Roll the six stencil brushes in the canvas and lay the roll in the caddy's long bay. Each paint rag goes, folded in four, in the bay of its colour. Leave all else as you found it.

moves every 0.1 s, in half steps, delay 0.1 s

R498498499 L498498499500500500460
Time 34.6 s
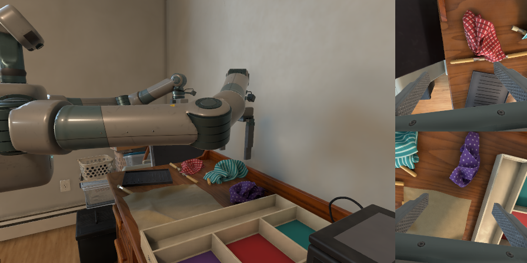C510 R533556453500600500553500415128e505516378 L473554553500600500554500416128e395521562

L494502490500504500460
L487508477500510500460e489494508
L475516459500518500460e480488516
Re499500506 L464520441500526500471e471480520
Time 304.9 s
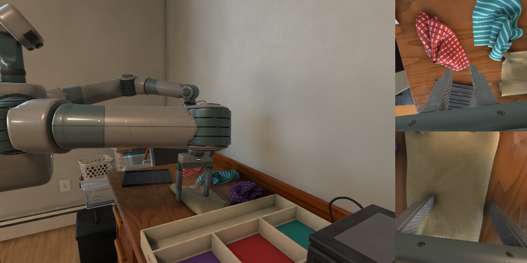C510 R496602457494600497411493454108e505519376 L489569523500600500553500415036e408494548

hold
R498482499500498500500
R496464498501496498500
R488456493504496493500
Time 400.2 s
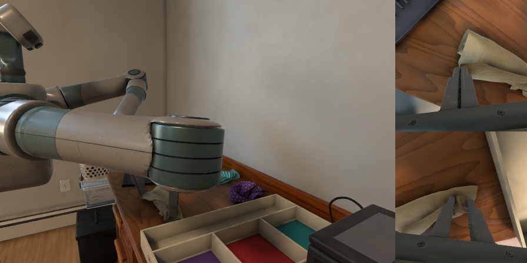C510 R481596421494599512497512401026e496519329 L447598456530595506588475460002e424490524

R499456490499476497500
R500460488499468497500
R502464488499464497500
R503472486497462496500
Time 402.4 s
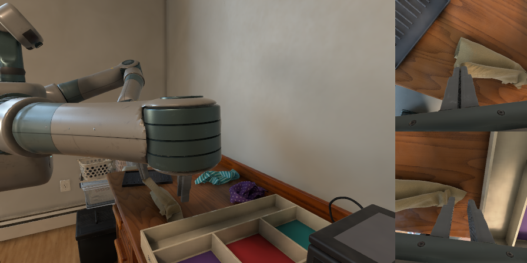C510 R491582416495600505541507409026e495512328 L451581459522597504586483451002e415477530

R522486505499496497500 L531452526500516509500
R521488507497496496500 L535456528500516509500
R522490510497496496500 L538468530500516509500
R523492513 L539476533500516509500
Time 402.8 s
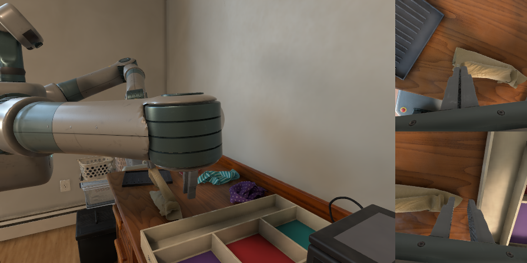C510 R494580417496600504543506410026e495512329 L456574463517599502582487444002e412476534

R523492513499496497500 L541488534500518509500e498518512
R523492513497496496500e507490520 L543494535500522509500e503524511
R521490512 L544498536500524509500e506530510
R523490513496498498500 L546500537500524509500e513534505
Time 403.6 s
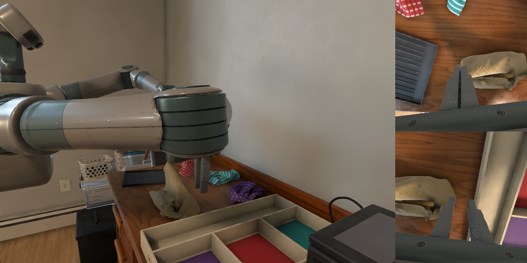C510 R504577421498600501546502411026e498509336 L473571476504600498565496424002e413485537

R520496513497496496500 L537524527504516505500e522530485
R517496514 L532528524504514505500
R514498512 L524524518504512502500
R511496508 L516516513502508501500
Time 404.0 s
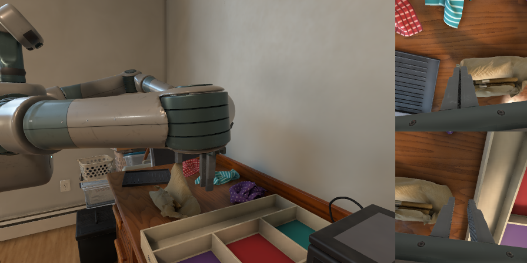C510 R509577424499600500548500412026e499509340 L481576481500600499556500417002e417491535

R504498505 L508508507
hold
hold
hold
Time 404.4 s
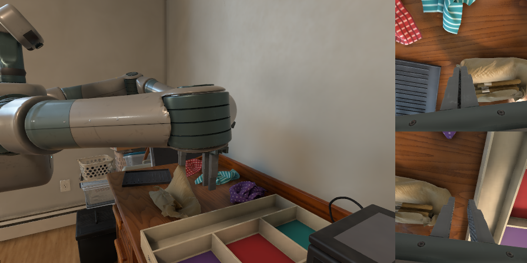C510 R510577425500600500548500412026e499509341 L483577482499600500554500416002e418492534

hold
hold
hold
hold
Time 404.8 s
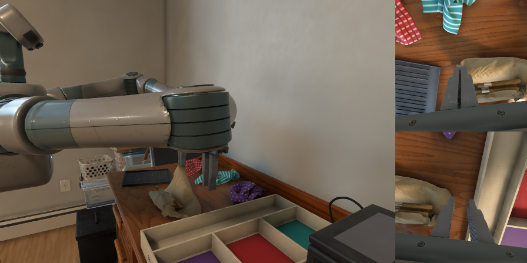C510 R510577425500600500548500412026e499509341 L483577482499600500554500416002e418492534

hold
hold
hold
hold
R499496502500506500500 L496498500
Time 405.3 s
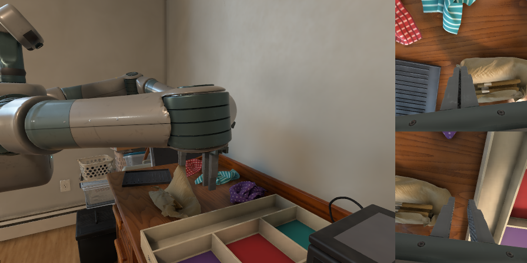C510 R510577425500600500548500412026e499509341 L483577482499600500554500416002e418492534

R500496500500512500500 L494496499
R502496501500522500500 L492492498
R504496502500530500500 L489490494498502499500
R504496505500538500500 L488490493
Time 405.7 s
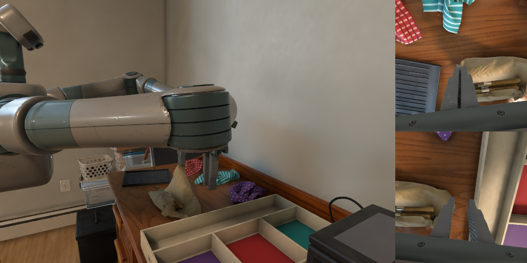C510 R511576425500600500540500408026e499509341 L483577482499600500554500416002e418492535

R505496507500542500500 L488490493
R505494507500544500500 L488488493498500499500
R505494507501546503500e502496508 L488488493
R503494506501546503500e501490510 L487488495
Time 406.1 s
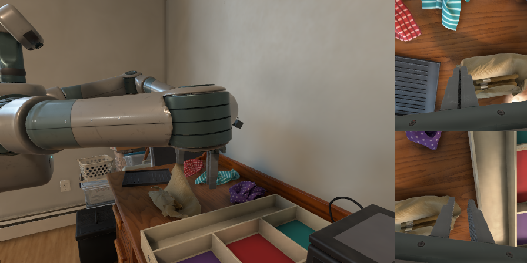C510 R512576426499600500510500401026e500508342 L481575481500600499553499415002e417490536

R503496506502546501500 L487490495498500499500
R503496506500544500500 L487490495
R504498505500544500500 L488488493
R504498505499544502500 L488488493498500499500
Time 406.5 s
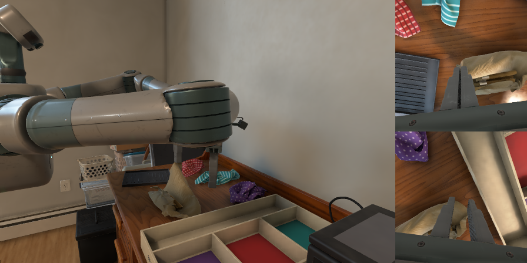C510 R513575427498600501485501401026e500507342 L479573480501600498554498416002e416490536

R503498504502546501500 L486490492
R502498505502546501500 L485490494
R500498504502544501500 L485492494498500499500
R500498504499544502500 L486492492
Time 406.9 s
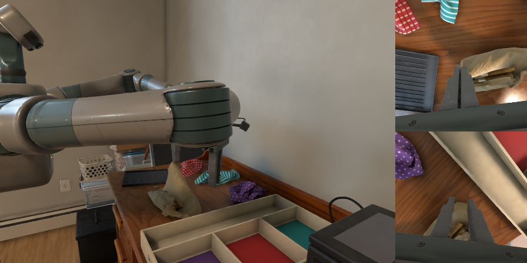C510 R514575428498600502454501411026e500507343 L477572478501600497554497416002e415488537

R500496504499544502500 L488494493
R500496504499544502500 L488494493498500499500
R498498504502546501500 L488494493
R498498504502546501500e500496500 L488492493
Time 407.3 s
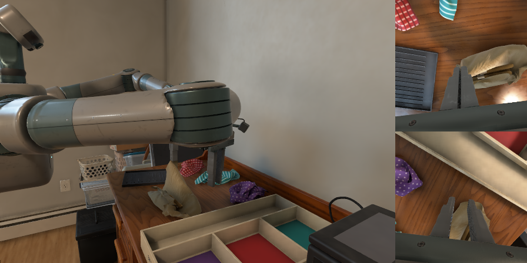C510 R515575429497600503430500428026e500507343 L475571477502600496554496416002e414488538

R496498503500544500500 L488492493499502497500
R498498504500544500500 L486494492
R496498503499544502500 L485496494497500496500
R496498503499546502500 L485494494
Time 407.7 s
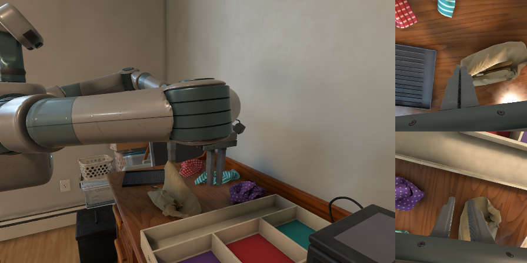C510 R515575429497600504415500448026e500507343 L473570475503600496553495415002e413487538

R496498503499546502500 L485494494
R495500504499544502500 L485494494498500499500
R494500506499544502500 L485494494499500497500e495492502
R494500506499544502500e501492510 L485496494
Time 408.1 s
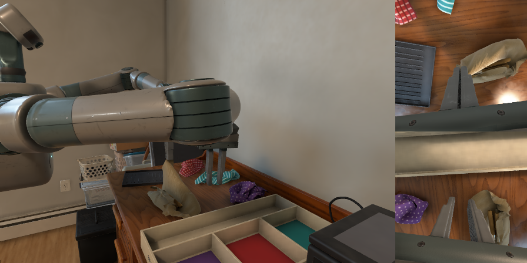C510 R514576430497600504402498478026e500507343 L471569474504600495554493416002e412485540

R494500506499544502500 L485496494499500497500
R494500503499544502500 L483496493
R493502505499546502500 L483494493496500498500
R490502506499546502500 L484496491
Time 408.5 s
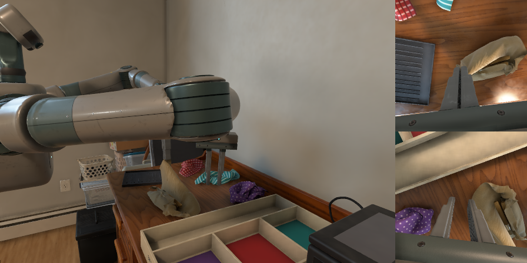C510 R514576431497600504400496507026e500505344 L468569473506600494554492416002e410484540

R490502506497544501500 L486496492499502497500
R490502506497544501500 L486496492499502497500
R492502507499544502500 L486496492499500497500
R492502507499544502500 L486496492
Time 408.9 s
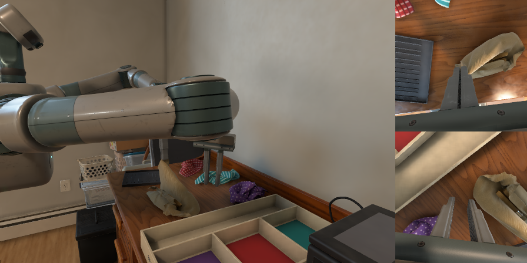C510 R512577432497600504406496535026e500505345 L466568471507600493553490416002e409483541

R490502506499544502500 L486496492499500497500
R490502506499546502500 L484496491
R489502508499546502500e502494513 L484498491497500496500
R489502508499544502500 L484498491
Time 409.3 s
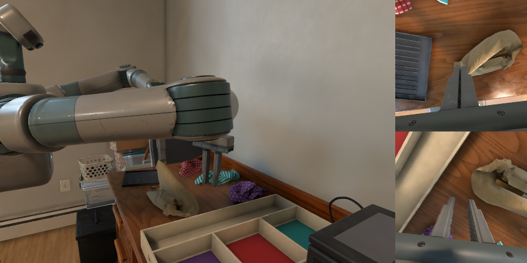C510 R511578433496600504421495560026e501505346 L464568470509599493553489416002e409483541

R489502508497544501500 L483498493
R488504505499540502500 L485498494499500497500
R489504503500536500500 L487498495
R492504502500528500500 L489498496
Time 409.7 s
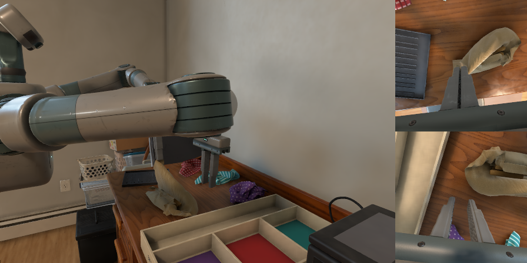C510 R509579434497600504439495579026e501505347 L461568468510599492553488416002e408482542

R492502502500520500500 L490498497
hold
R496498503500504500500 L496498500
R497498501
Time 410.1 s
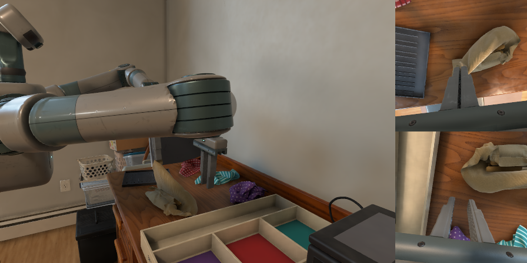C510 R509579434497600505446495584026e501505347 L461568468510599492553488416002e408482542

hold
hold
L489504492499500497500
L479512484
L469524474498500495500e506502494
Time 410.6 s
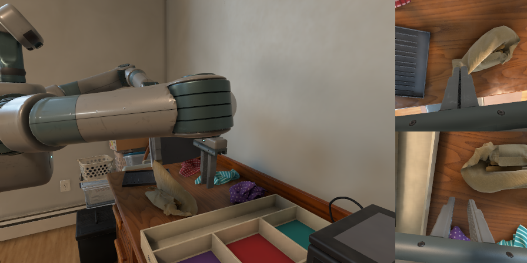C510 R509579434497600505447494584026e501505347 L460568468511599492553487416002e408482542

L463534468498500495500
L461542467498500495500
L464546466500500496500
L465550467500500496500
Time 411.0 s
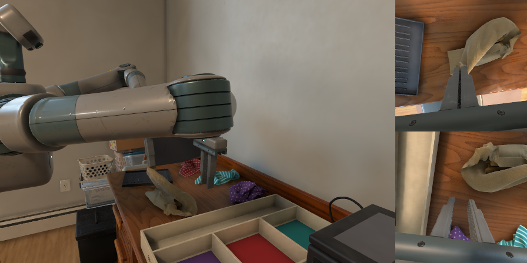C510 R509579434497600505446494584026e501505347 L454574462514599492553485416002e409482541

L467552468498500495500
L471556470
L474558472497502496500
L480550478
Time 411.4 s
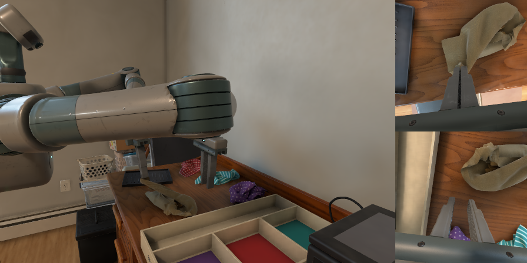C510 R509579434497600505447494584026e501505347 L448585456517598491552483416002e415489537

L485538482e518524487
L491522491499500497500
hold
hold
